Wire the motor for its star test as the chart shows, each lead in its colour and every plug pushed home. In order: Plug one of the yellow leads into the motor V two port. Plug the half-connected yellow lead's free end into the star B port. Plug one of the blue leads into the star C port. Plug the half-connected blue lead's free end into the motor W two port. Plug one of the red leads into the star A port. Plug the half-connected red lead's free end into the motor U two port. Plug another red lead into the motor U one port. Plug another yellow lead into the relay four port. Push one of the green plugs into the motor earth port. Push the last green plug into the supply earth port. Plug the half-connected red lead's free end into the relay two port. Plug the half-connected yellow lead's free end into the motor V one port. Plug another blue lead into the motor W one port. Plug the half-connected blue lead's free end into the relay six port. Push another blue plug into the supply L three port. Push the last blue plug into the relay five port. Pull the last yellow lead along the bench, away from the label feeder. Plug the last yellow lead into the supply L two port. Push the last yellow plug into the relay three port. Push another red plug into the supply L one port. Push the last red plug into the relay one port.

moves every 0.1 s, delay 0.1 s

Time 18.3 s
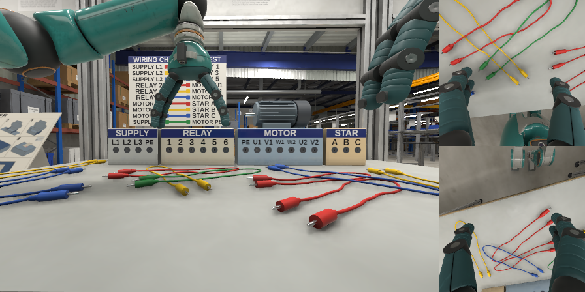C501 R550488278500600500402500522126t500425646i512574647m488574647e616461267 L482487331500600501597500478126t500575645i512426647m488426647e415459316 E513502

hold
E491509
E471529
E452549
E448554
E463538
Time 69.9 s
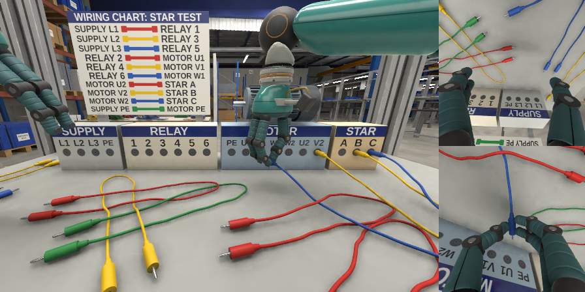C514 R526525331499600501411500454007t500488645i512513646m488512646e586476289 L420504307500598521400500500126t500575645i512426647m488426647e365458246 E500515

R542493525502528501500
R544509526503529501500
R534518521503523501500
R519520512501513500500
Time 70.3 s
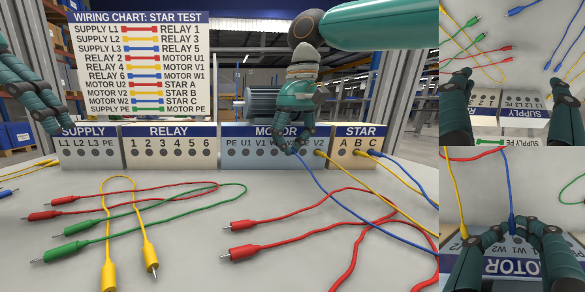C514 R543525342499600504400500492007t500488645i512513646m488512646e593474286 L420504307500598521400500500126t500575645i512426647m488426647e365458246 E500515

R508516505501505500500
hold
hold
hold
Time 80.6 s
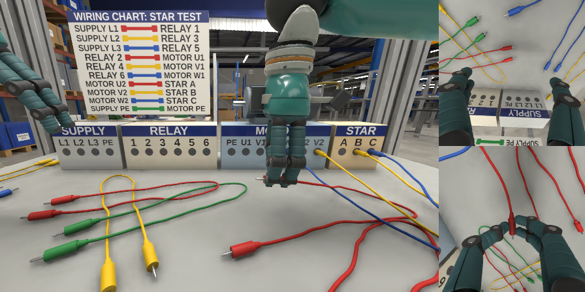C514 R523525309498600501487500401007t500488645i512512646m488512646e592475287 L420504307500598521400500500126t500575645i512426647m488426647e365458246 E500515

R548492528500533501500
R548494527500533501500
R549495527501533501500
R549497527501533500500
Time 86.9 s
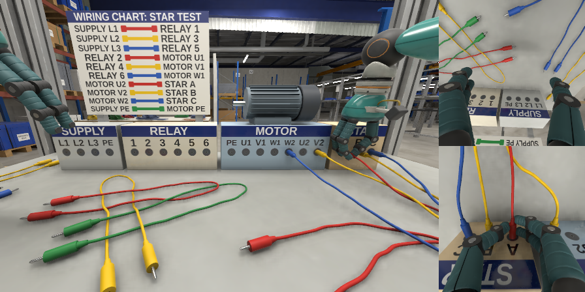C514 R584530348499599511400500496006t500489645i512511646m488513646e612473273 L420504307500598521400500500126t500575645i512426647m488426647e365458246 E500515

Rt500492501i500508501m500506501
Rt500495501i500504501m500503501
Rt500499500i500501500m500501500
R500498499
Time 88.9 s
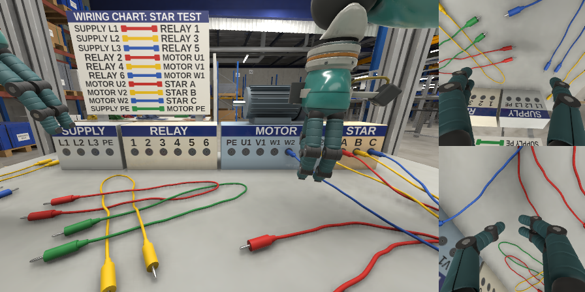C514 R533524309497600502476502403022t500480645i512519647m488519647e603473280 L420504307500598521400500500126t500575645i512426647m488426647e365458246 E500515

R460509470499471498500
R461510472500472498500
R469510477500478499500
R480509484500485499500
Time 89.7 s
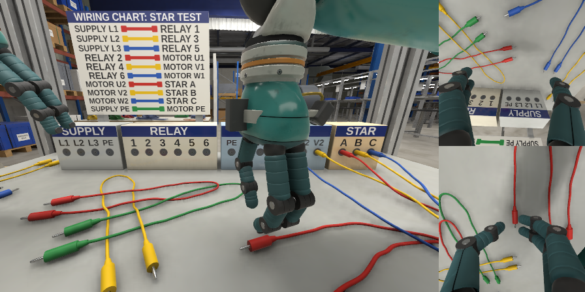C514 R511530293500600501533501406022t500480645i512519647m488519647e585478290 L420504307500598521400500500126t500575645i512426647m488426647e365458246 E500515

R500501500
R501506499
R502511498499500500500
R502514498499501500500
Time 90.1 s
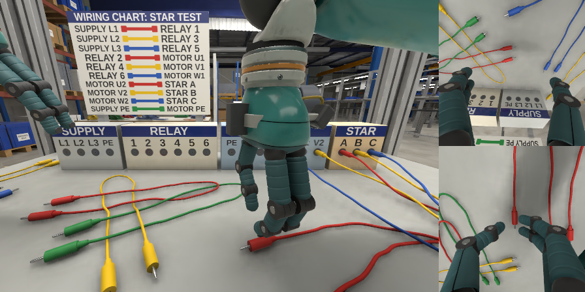C514 R511532292500600501533501406022t500480645i512519647m488519647e585479290 L420504307500598521400500500126t500575645i512426647m488426647e365458246 E500515

R501515498
R501516498
R501515499499500500500
R500511500
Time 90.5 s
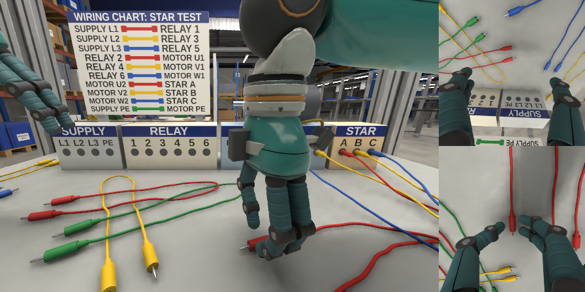C514 R512538291500600500532500405022t500480645i512519647m488519647e586483289 L420504307500598521400500500126t500575645i512426647m488426647e365458246 E500515

R500507500
R500504499
hold
R500503500m500501500
hold
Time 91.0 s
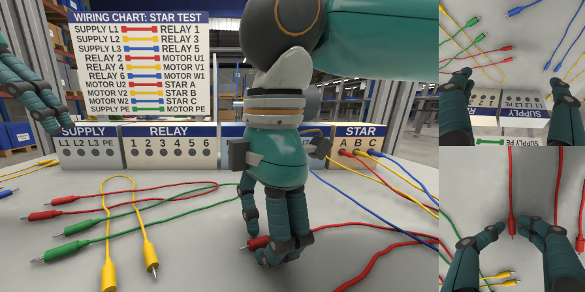C514 R512540291500600499532499405022t500479645i512519646m488518646e586484288 L420504307500598521400500500126t500575645i512426647m488426647e365458246 E500515

Rt500504500i500496500m500496500
hold
R500502500t500505500
Rt500505500i500496500m500496500
Ri500496500m500496500
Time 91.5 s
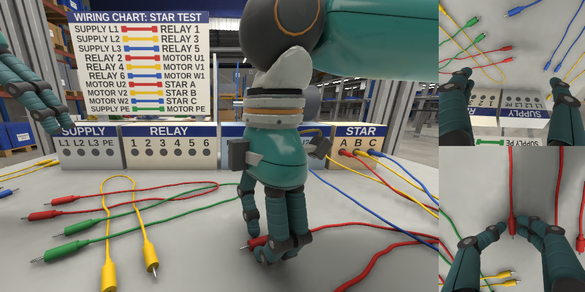C514 R512540291500600500532500405016t500482645i512516646m488515646e586484288 L420504307500598520400500500126t500575645i512426647m488426647e365458246 E500515

R500502499500500500500t500505500i500496500m500496500
Rt500505500i500496500m500496500
Rt500501500i500501500m500501500
Rt500504498i500497499m500498499
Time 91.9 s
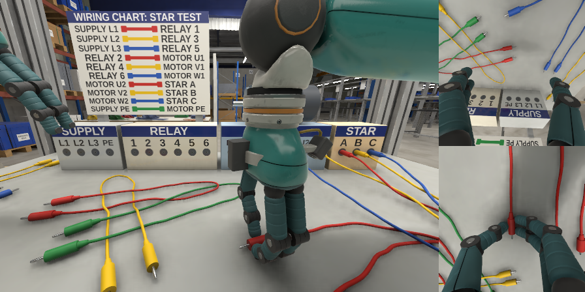C514 R512540292500600500532500405010t500486646i512513647m488512647e586484288 L420504307500598521400500500126t500575645i512426647m488426647e365458246 E500515

Rt500508496i500494497m500494497
Rt500510495i500492497m500492497
hold
hold
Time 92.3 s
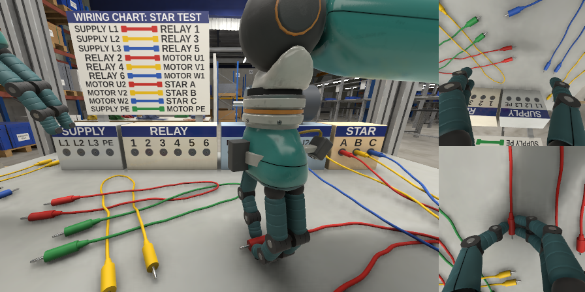C514 R512540291500600500532500405008t500487645i512512646m488512646e586484288 L420504307500598521400500500126t500575645i512426647m488426647e365458246 E500515

R500495500
R501488501500501500500
R505477505500505500500
R509472511500511500500
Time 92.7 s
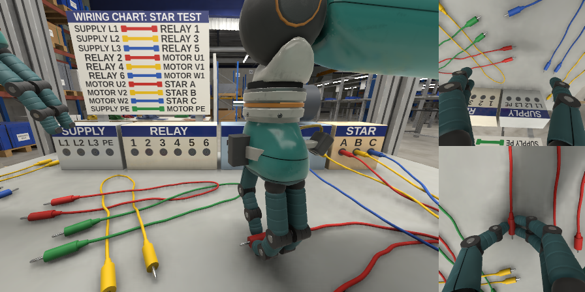C514 R512538291500600500531500405007t500487644i512512646m488512646e586483289 L420504307500598521400500500126t500575645i512426647m488426647e365458246 E500515

R517472521500521501500
R524476528500529501500
R527481532500533501500
R527486532500533501500
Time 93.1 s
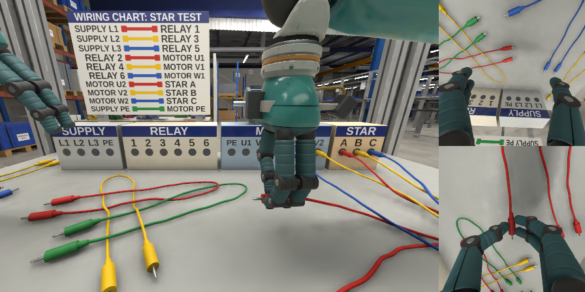C514 R519527299499600500503500400007t500487644i512512646m488512646e592477287 L420504307500598521400500500126t500575645i512426647m488426647e365458246 E500515

R528490532500534501500
R527493532501533501500e514491492
R528496532501533501500
R527497532501533501500
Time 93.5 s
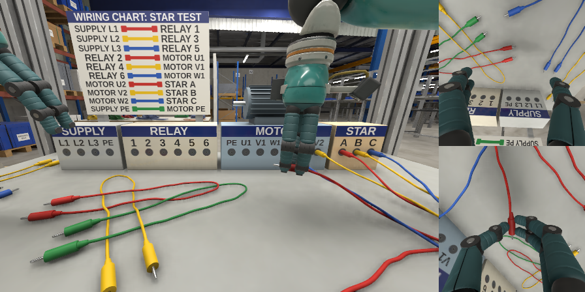C514 R530522313498600500455499411007t500487644i512512646m488512646e599473283 L420504307500598521400500500126t500575645i512426647m488426647e365458246 E500515

R527499532501533500500
R528500532501533500500
R527503531501533500500
R527505532502533500500
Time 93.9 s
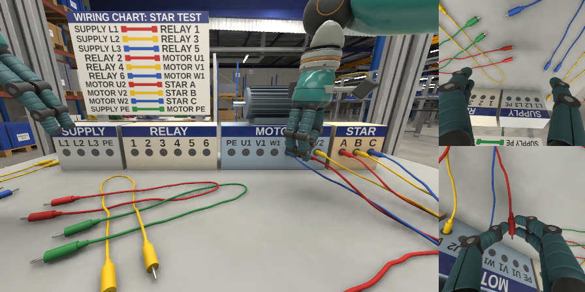C514 R542522327498600502418500442007t500487644i512512646m488512646e602472281 L420504307500598521400500500126t500575645i512426647m488426647e365458246 E500515

R527509531502533500500
R526513530502531500500
R519515522501522500500
R511515513501513500500
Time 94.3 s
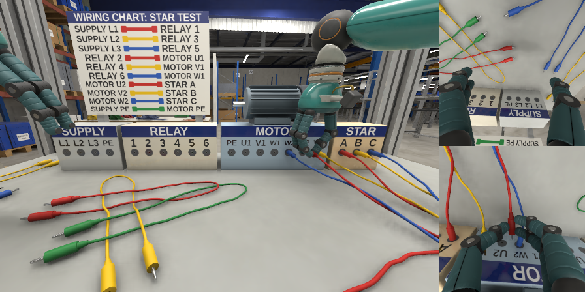C514 R554526340500600504401500488007t500487644i512512646m488512646e601474282 L420504307500598521400500500126t500575645i512426647m488426647e365458246 E500515

R505510505
hold
R499500500501500500500
hold
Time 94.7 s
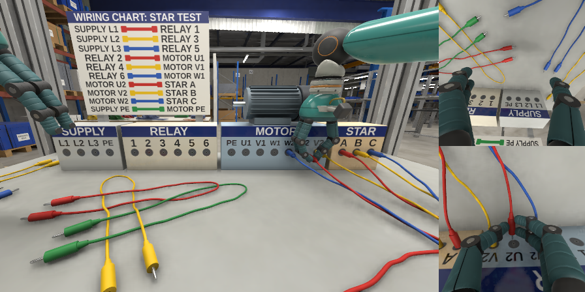C514 R557530344500600505400500500007t500487644i512512646m488512646e601476282 L420504307500598521400500500126t500575645i512426647m488426647e365458246 E500515

hold
Rt500510496i500491496m500491496
R500499502500499500500t500512496i500489496m500489496
R500499504t500512495
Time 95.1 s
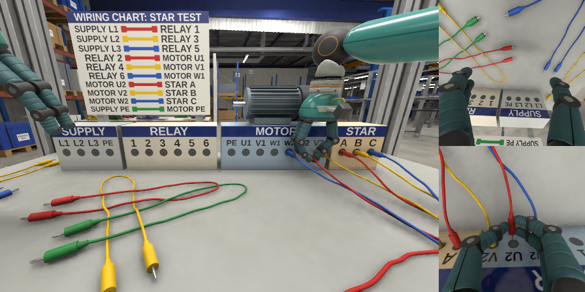C514 R556530344500600505400500500007t500487644i512512646m488512646e601476282 L420504307500598521400500500126t500575645i512426647m488426647e365458246 E500515

R499499506500499500500
R499499505
R499500504
R500500504
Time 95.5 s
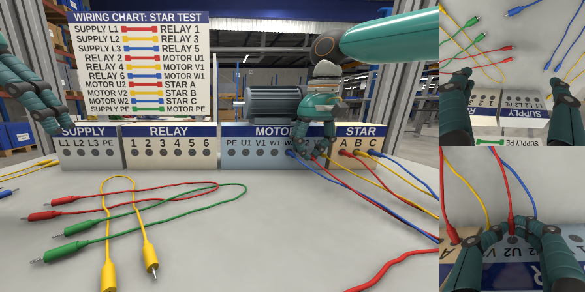C514 R556529346500600505400500499007t500487645i512511646m488511646e599476283 L420504307500598521400500500126t500575645i512426647m488426647e365458246 E500515

R501500506
R500499506
R500500505
R500500504
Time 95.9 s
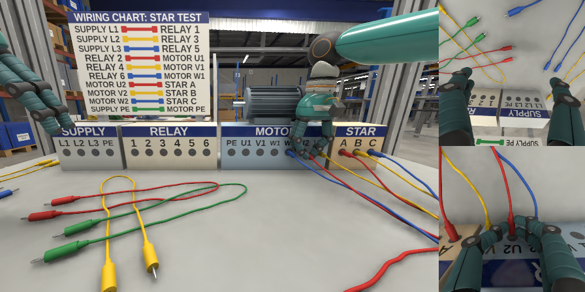C514 R556530348500600505400500499007t500487645i512511646m488511646e598476284 L420504307500598521400500500126t500575645i512426647m488426647e365458246 E500515

R500500503
hold
hold
R500500500t500511495i500491496m500490496
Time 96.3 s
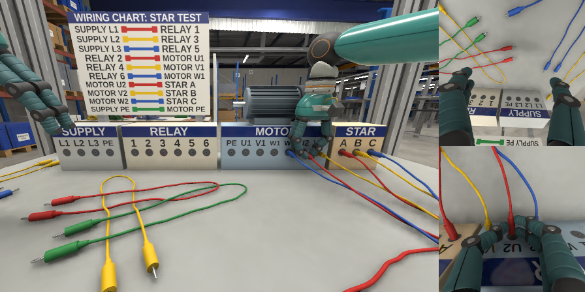C514 R556530348500600505400500499007t500487645i512511646m488511646e597476284 L420504307500598521400500500126t500575645i512426647m488426647e365458246 E500515

R500500499t500505498i500496498m500496498
R500502495504498500500t500499500i500501500m500501500e511497494
R500503492508497500500t500498500i500502500m500502500
R501503493506498500500t500498500i500502500m500503500
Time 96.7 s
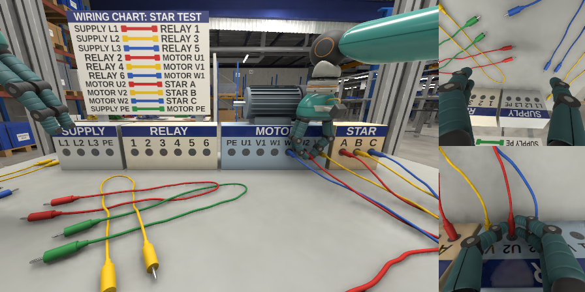C514 R556530347500600510400500497009t500486645i512512646m488512646e599475283 L420504307500598520400500500126t500575645i512426647m488426647e365458246 E500515

Rm500502500
hold
R499500500
Rt500503500i500497500m500497500
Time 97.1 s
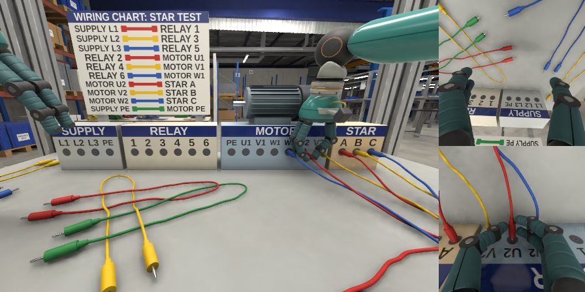C514 R556530346500599513400500496012t500485645i512514646m488514646e603475281 L420504307500598521400500500126t500575645i512426647m488426647e365458246 E500515

Rt500504500i500496500m500496500
R500499500500499501500t500504500
Rt500499500i500496500m500501500
Rt500505498i500497499m500497499
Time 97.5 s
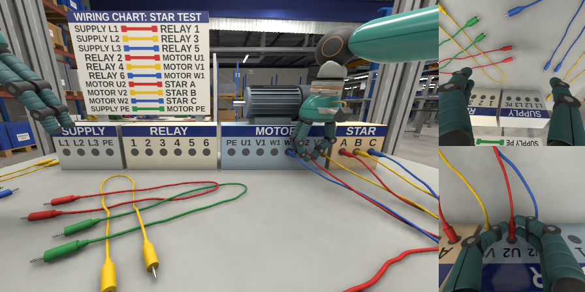C514 R556530346499599513400500495009t500486646i512511647m488513647e603475281 L420504307500598521400500500126t500575645i512426647m488426647e365458246 E500515

R500499500498501500500t500515493i500490495m500489495
R500499501497501500500t500525487i500484492m500482492
R499499502t500526486i500482491m500480491
R499500503
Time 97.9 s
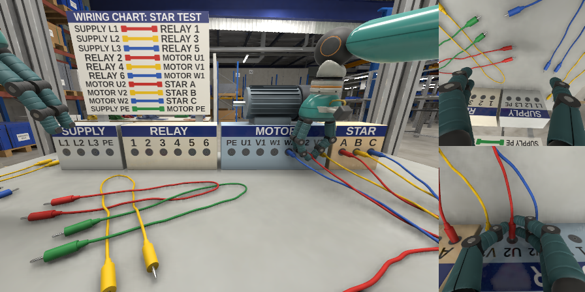C514 R556530346499599510400499496006t500488645i512510646m488512646e602475281 L420504307500598521400500500126t500575645i512426647m488426647e365458246 E500515

R499500505t500524487
R500500506
R500499507
R500499508
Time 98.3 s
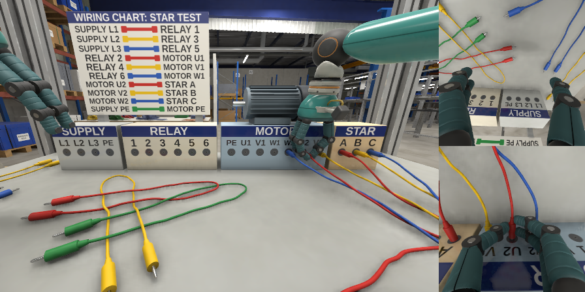C514 R556530347499600510400499496005t500488645i512510646m488512646e601475282 L420504307500598521400500500126t500575645i512426647m488426647e365458246 E500515

R500500509
R499500508
hold
hold
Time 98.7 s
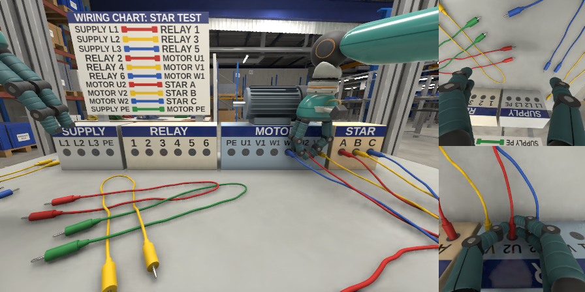C514 R556530348499600509400500496005t500488645i512510646m488512646e600475283 L420504307500598521400500500126t500575645i512426647m488426647e365458246 E500515

hold
R499500502
R499500498
Rt500517491i500488494m500487494
R499500499t500504497i500499498m500498498
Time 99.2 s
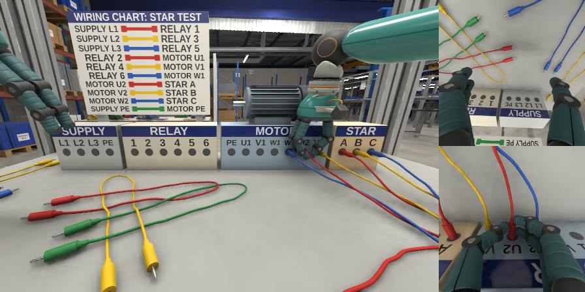C514 R556530348499599511400500496005t500488645i512510646m488512646e600475282 L420504307500598521400500500126t500575645i512426647m488426647e365458246 E500515

Rt500494501i500507501m500505501
Rt500493501i500508501m500506501
Rt500493501i500508501m500506501
Ri500504500m500504500
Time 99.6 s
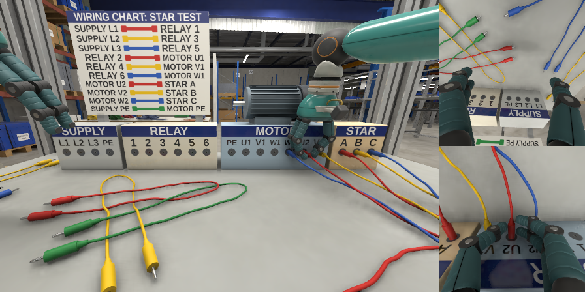C514 R556530348499599511400499496016t500483645i512516646m488516647e601475282 L420504307500598521400500500126t500575645i512426647m488426647e365458246 E500515

Rt500499500i500501500m500501500
R501499500
R500490499
R497480496500498500500t500499500i500501500m500501500
